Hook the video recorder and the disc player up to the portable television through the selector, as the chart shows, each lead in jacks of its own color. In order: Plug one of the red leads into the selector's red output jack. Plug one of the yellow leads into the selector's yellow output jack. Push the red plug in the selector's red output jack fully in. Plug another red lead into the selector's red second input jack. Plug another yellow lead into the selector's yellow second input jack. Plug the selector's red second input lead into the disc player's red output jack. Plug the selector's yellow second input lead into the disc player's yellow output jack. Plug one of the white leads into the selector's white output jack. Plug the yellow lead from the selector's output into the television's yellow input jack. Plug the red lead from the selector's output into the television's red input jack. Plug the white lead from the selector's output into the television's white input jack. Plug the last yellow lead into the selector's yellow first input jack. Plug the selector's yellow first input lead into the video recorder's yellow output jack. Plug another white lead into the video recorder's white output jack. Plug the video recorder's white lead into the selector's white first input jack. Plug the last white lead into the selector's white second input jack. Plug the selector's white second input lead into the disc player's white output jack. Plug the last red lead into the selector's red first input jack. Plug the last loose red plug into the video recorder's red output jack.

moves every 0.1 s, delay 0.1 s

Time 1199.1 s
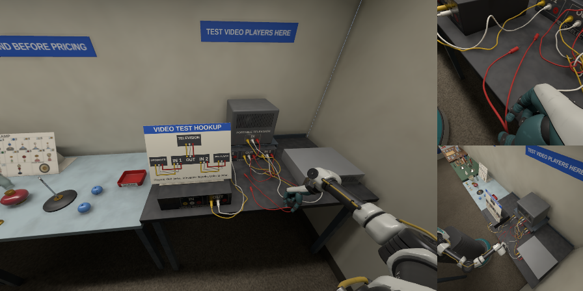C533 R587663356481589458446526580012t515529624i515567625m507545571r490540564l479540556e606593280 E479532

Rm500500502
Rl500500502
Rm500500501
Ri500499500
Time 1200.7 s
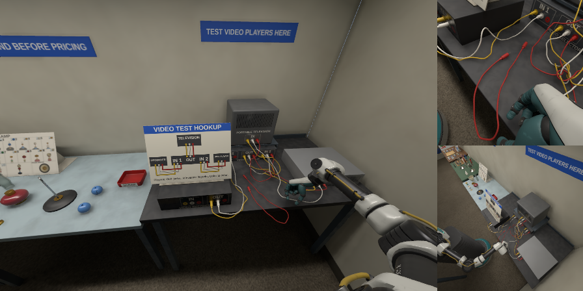C533 R589653361481589458446526580018t515524624i515569625m507544574r490540566l478539560e607589283 E479532

hold
hold
R496499499502497499500t501505500i500497500
R493500500504493499500
R490502500507489498500t500504500i500497500
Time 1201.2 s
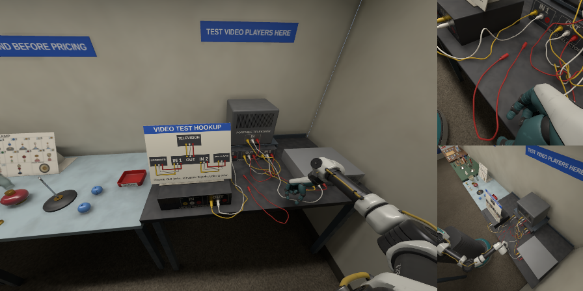C533 R589653361482589459445526580016t515525624i515568625m507544574r490540566l478539560e606590283 E479532

R488502500509487497500t500503499i500497499l501500499
R486503499510485497500t499500500i500499500l501500500
R485502499511484497500t500504499i500496499r500500499l500500499
R483503500511484497500t501510498i501490498m500500497r500500497l500500498
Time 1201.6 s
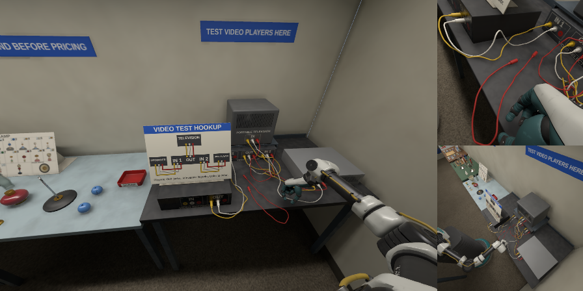C533 R585655361492594466433520572010t515530624i515565625m507544574r490540566l479539559e606591282 E479532

R483502500511484497500t500499501i500501501m499500501r500500501l500500501
R482502499511484497500t500501500i500499500m499500501r500500501l500500501
R483502498511483497500t499494501i499505501m500500502
R482501498512483498500
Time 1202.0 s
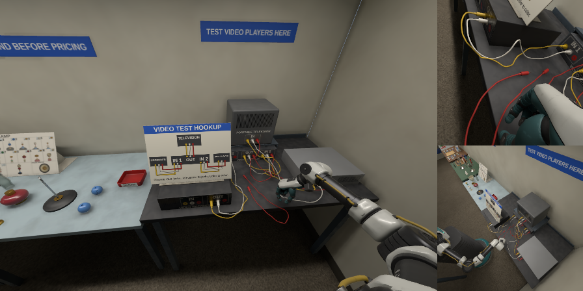C533 R579656362502598480419513557005t515533624i516562625m506544574r490540566l479539559e606593281 E479532

R482500499512484498500
R480499499512484498500
R480499499511484498500
R479498498511484498500
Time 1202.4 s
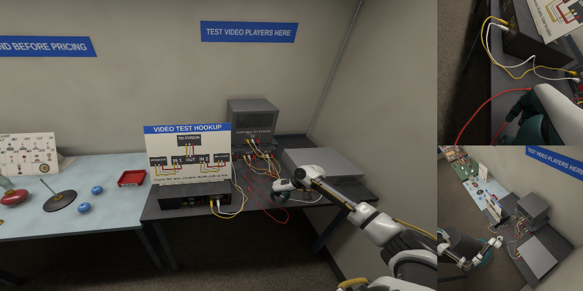C533 R573657363508600498408508539010t515530624i515564625m506544574r490540566l478539559e607594279 E479532

R479498498512484498500
R479498498512484499500
R479497498512484499500
R479496497512484499500
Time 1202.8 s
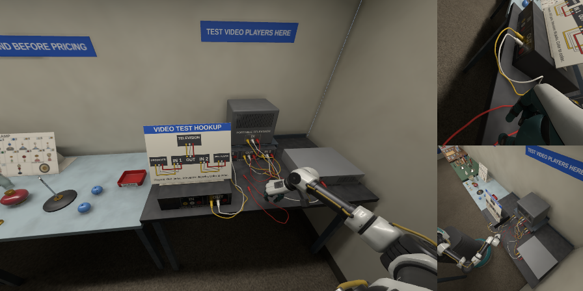C533 R565657363509598516402506519010t515529624i515564625m506544574r490540566l478539559e606596278 E479532

R478496495513484499500
R478496494513485499500
R478495494513485499500
R477494494513485499500
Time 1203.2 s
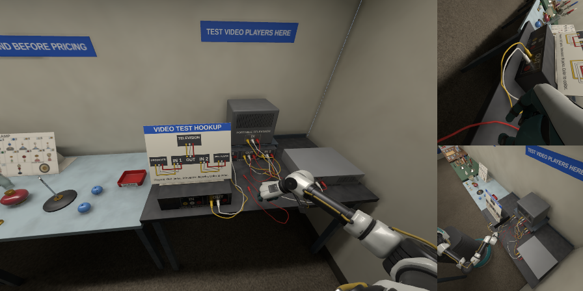C533 R556656362505594534400506498010t515529624i515564625m506544574r490540566l478539559e607596276 E479532

R476493494513485500500
R476492494513485500500
R476491493513485500500
R478491494512487500500
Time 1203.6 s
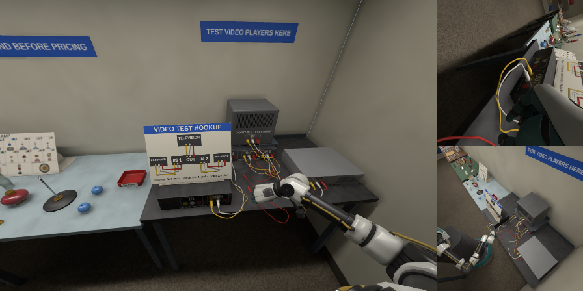C533 R547654361497586551403509479010t515529624i515564625m506544574r490540566l478539559e607597274 E479532

R480492494510489500500
R485494495508492500500
R489495495506494500500
R494496497
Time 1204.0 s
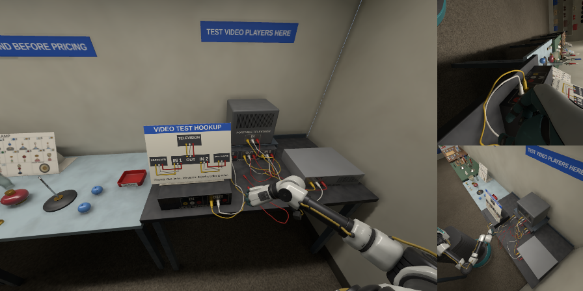C533 R539651359488578561407513465010t515529624i515564625m506544574r490540566l478539559e607599272 E479532

R497497499501498500500
R498499500
hold
hold
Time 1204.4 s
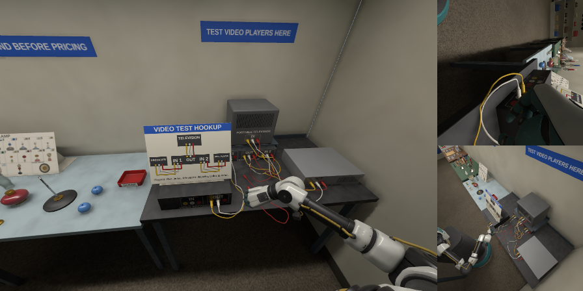C533 R538650358486576563408514462010t515529624i515564625m506544574r490540566l478539559e607599272 E479532

B503498500
B510492500
B520483500
B531473500
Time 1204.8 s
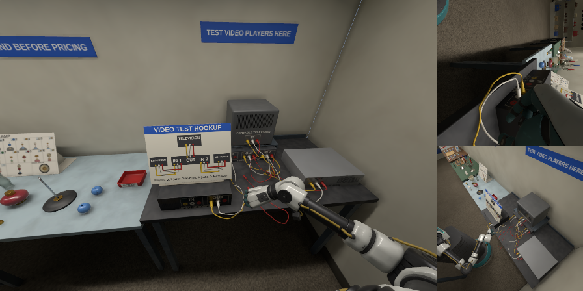C533 R538649359486576563408514463010t515529624i515564625m506544574r490540566l478539559e607599274 E479532

B540466500
B545462500
B547460500
B547461500
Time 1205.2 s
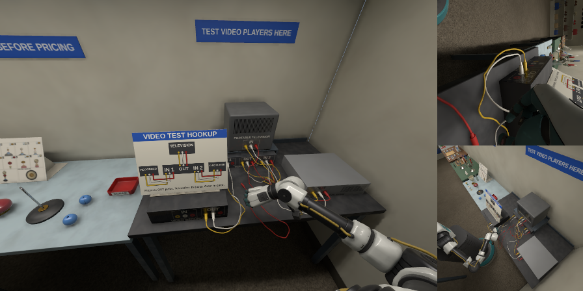C533 R538650359486576563408514463010t515529624i515564625m506544574r490540566l478539559e606600272 E479532

B543464500
B536469500
B527477500
B517486500
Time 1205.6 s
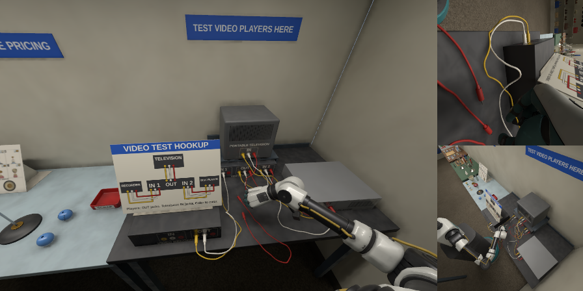C534 R538650358486577563408514462010t515529624i515564625m506544574r490540566l478539559e607599270 E479532

hold
hold
R499497497
hold
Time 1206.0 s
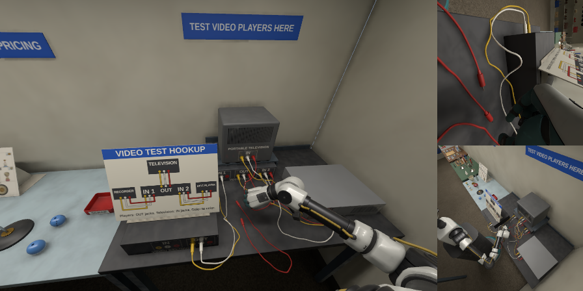C534 R537650357486576563408514462010t515529624i515564625m506544574r490540566l478539559e607598271 E479532

hold
hold
hold
hold
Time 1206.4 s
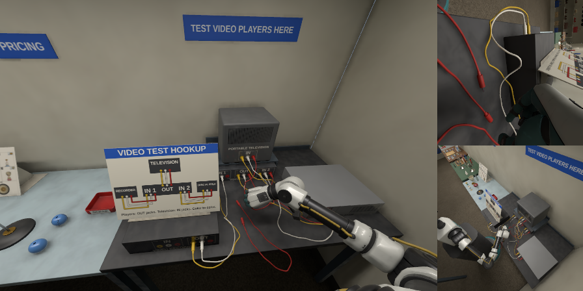C533 R538650359486576563408514463010t515529624i515564625m506544574r490540566l478539559e607599272 E479532

hold
R495502501501499501500
R490506505502497503500
R485510508503496505500
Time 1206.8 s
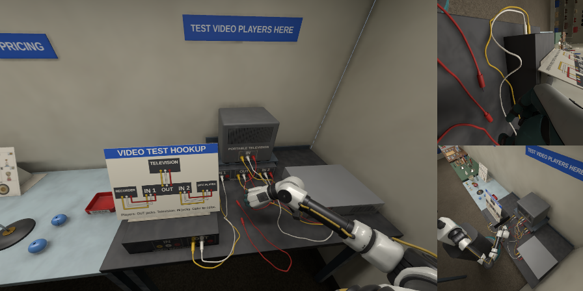C533 R537650359485576563408514462010t515529624i515564625m506544574r490540566l478539559e606600272 E479532

R482512510503495506500
R481516511503495507500
R482518512503496506500
R487519512502497504500
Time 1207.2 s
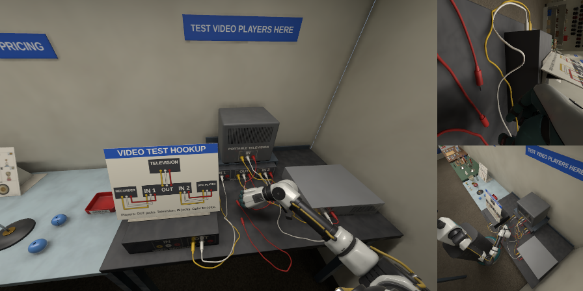C533 R530656363474571565410507456010t515529624i515564625m506544574r490540566l478539559e593616272 E479532

R492517510
R495514507
R497510505
hold
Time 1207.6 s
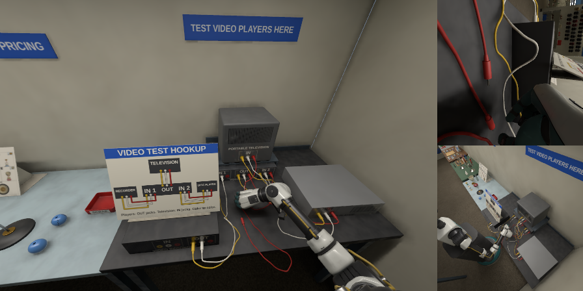C533 R527663367471570565411505455010t515529624i515564625m506544574r490540566l478539559e586621273 E479532

hold
hold
R499499499
hold
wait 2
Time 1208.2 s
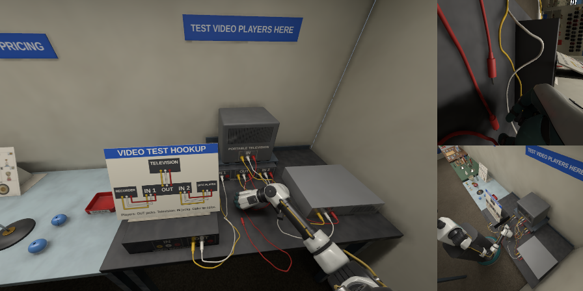C533 R527664368471570565411506455010t515529624i515564625m506544574r490540566l478539559e585622274 E479532

R500504498501500500500t500502500i500499500
R500509497502500501500t501508498i501494498m500500498r500501498l501500499
R500513497t500503500i500498500m500499500r500501500l501500500
R500512498501500501500t501507498i501494498m500500498r500500499l500501498
R499507499t501511497i502489497m500500497r500500497l500500497
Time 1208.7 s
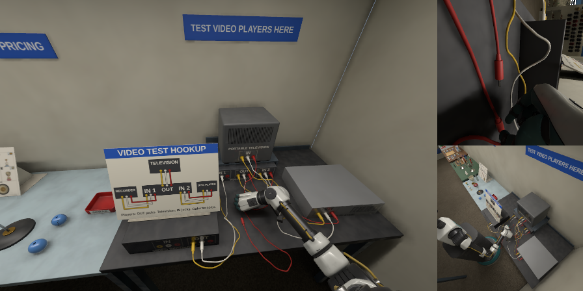C533 R527668367470569567411506455003t515534623i516560624m507544573r490541565l479539559e584623273 E479532

Rt500496501i500503501m500500501r500500501l500500501
Rt500493502i499506502l500500502
Rt501492502i499507502r500500502l500500502
Rt500496501i498506502r500500501
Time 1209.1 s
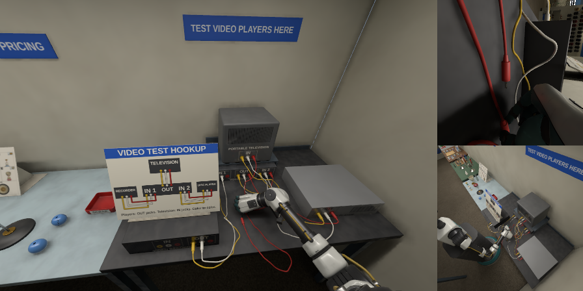C533 R527670367470568567411505455004t515533624i516560624m507543574r490540565l479539559e583624272 E479532

Rt500499500i499506502
Rt500501500
hold
Rt500506500i501494500
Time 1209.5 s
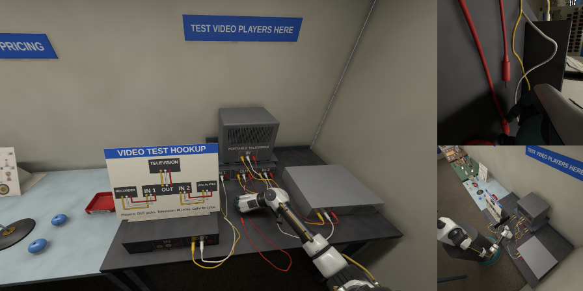C533 R527669367470568567411505455010t515529625i515564626m507543574r490540566l479539559e583623272 E479532

Rt500506500i501493500
Rt500506499i501492499
Rt500506500i501490499
Rt500501500i501493499
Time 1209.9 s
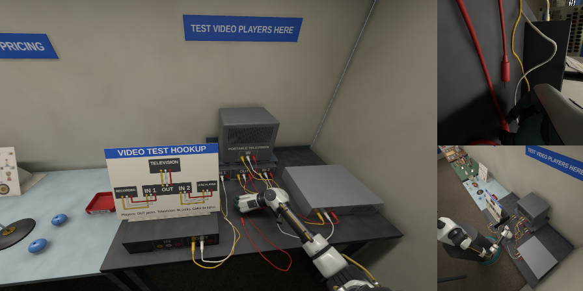C533 R527669367470568567411505455002t515535625i515560627m507543574r490540566l479539559e584624272 E479532

Rt501507498i502490497m500500499r500500499
Rt501515495i503483494m500500497r500500497l500500497
Rt502519494i503482493l501500497
Rm500500497r500500497
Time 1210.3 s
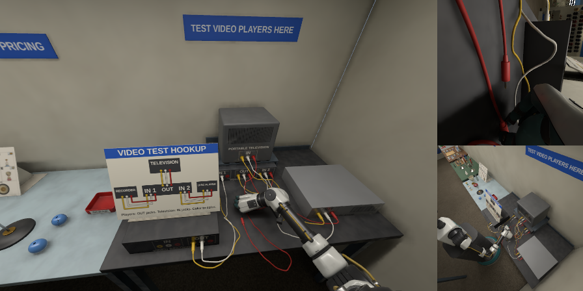C533 R527669367470568567411505455001t514533625i516555626m507544573r490540565l479539559e583624272 E479532

Ri503484494m500500497r500500497l501501498
Rm500500497l501500498
Rm500500497r500500497l500500498
Rm500500497l500500498
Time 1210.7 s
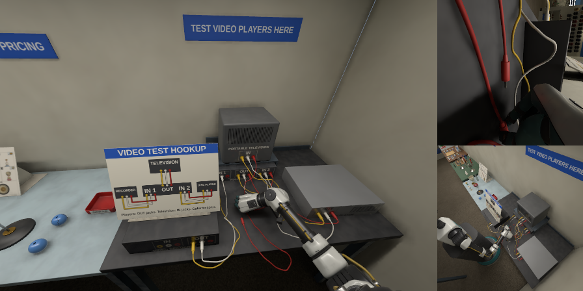C533 R527669367470568567411505455000t514534625i517555627m507544569r490540561l479540555e584624272 E479532

Rm500500497r500501497l500500498
hold
Rm500500497r500501498l500501498
hold
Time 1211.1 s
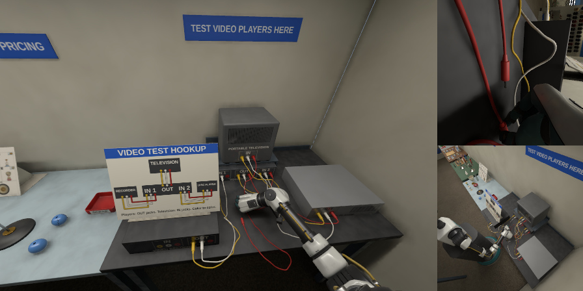C533 R527669367470568567411505455000t514534625i517555627m507544565r490541558l479540553e584624272 E479532

hold
R500500500m500501499r499501499l500501499
R500498500
R500497500
R499495500t502516495i502485494r500501499
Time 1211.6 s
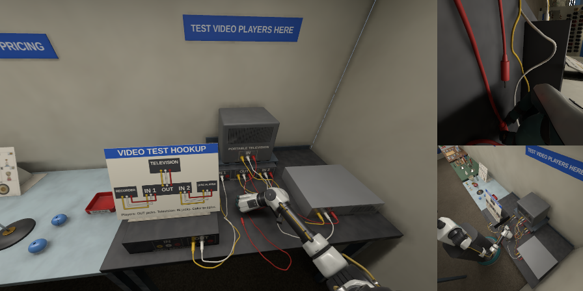C533 R527669367470568567411505455000t514535625i517555627m507545563r490542556l478541551e584623272 E479532

R498493501t502512497i501489496
R497491502t502511498i501490497m500500501r500501501l500500501
R497491503m500500502r500500502
R497492503t502510497m500500503l501499502
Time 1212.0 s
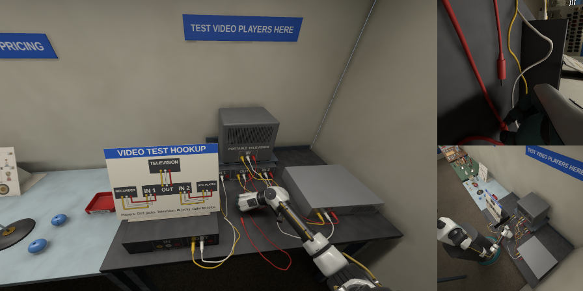C533 R527667368470568567411505455001t514535625i517556627m507545563r490543556l478541551e584623273 E479532

R498493503r500499501
R498494503
R498496502
hold
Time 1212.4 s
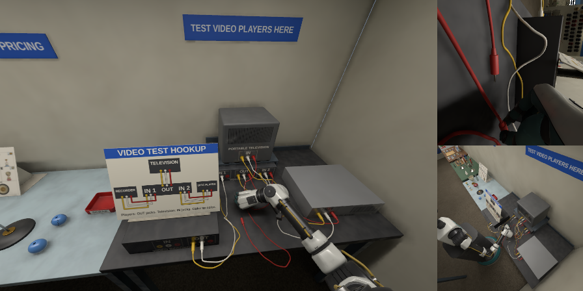C533 R526665369470568567411505455000t514535625i517556627m507545566r490542558l479540553e583623274 E479532

hold
hold
R498498501
R497498504500501501500
R495497507500503501500
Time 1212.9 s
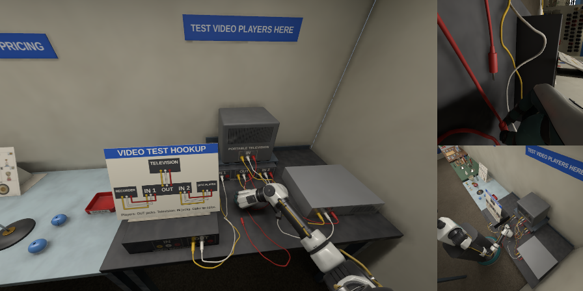C533 R526665370470568567411505455001t514535625i517556627m507545566r490542558l479540553e583623275 E479532

R494497509500504501500
R494496510501504502500
R494495510501504502500
R493495510500504502500
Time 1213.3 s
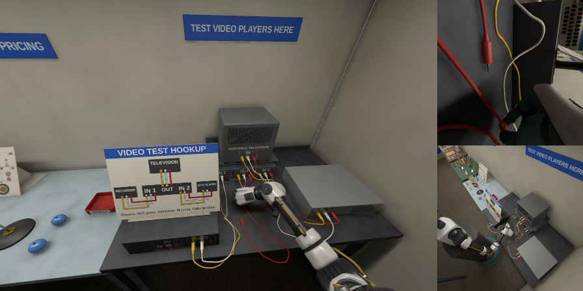C533 R524664374472567569409503459001t514535625i517556627m507545566r490542558l479540553e580624276 E479532

R493496510500505502500
R493496511500505502500
R493497511500505502500
R493496511500505502500
